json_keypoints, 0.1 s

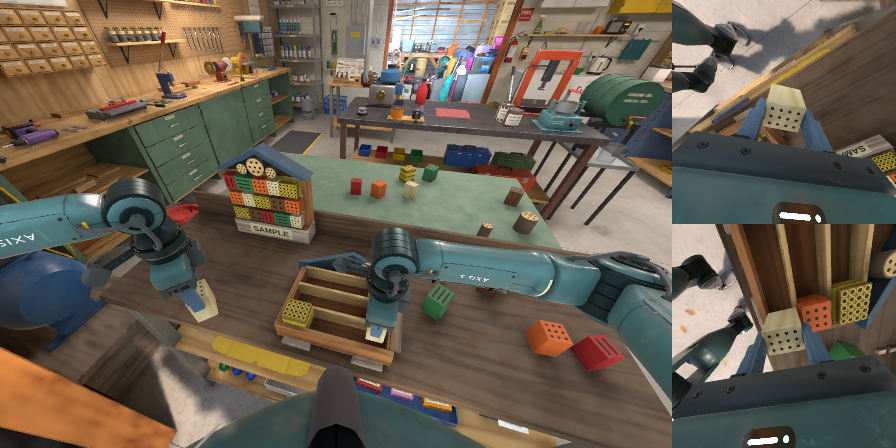R 362 -86 124, 6 -1 -100, 96 -26 6, 47. L 377 271 190, 1 0 -100, 86 50 0, 47. Base. Head 0 40. Camera 114 0 585, 77 0 -64, 0 -100 0
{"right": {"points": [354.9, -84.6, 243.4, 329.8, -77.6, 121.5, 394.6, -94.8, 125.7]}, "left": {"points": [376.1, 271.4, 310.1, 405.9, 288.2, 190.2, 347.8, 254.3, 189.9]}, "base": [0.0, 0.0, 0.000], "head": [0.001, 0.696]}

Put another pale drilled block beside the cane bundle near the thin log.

{"right": {"points": [354.4, -85.4, 242.3, 334.4, -79.4, 120.7, 389.7, -94.2, 124.4]}, "left": {"points": [376.0, 271.4, 310.3, 401.6, 285.8, 190.4, 352.0, 256.8, 190.1]}, "base": [0.1, -0.1, 0.000]}
